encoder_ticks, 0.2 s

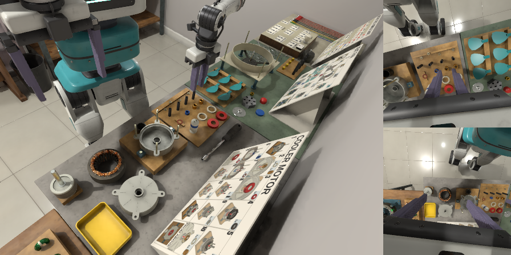R joints 118 47 -89 113 117 -102 64, 371 -185 310, 0 1 -100, -9 100 1, 128. L joints 78 61 -81 127 85 -93 72, 353 237 113, -1 0 -100, -10 100 0, 32. Torso joints 376. Base. Camera 815 -254 654, -43 48 -76, 62 77 13
3386,2577,1039,3330,3374,891,2775,128,2937,2741,1127,3498,3014,994,2864,32,376,0,0,2048

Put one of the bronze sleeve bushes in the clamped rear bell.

3334,2624,1016,3329,3301,908,2694,128,2881,2722,1097,3464,2938,1045,2871,32,376,0,0,2048
